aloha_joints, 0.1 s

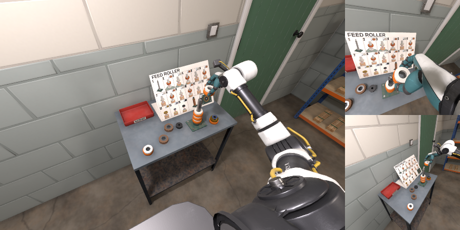R joints 18 51 95 45 -68 47, 536 -486 279, 24 35 -91, 82 -57 0, 49, tips 15 14 124, 24 78 125, 6 80 125, -10 43 56, -22 42 51. Torso joints 430. Base. Head -26 46. Camera 64 -43 753, 61 -30 -73, -45 -90 0
[0.317, 0.884, 1.661, 0.783, -1.190, 0.822, 0.51, 0.015, 0.014, 0.124, 0.024, 0.078, 0.125, 0.006, 0.080, 0.125, -0.010, 0.043, 0.056, -0.022, 0.042, 0.051, 0.430, 0.000, 0.000, 0.000, -0.462, 0.811]

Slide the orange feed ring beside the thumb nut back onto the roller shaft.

[0.380, 0.784, 1.658, 0.693, -1.256, 0.806, 0.36, 0.020, 0.059, 0.108, 0.021, 0.055, 0.120, 0.006, 0.054, 0.117, -0.011, 0.043, 0.056, -0.021, 0.042, 0.051, 0.430, 0.000, 0.000, 0.000, -0.462, 0.811]
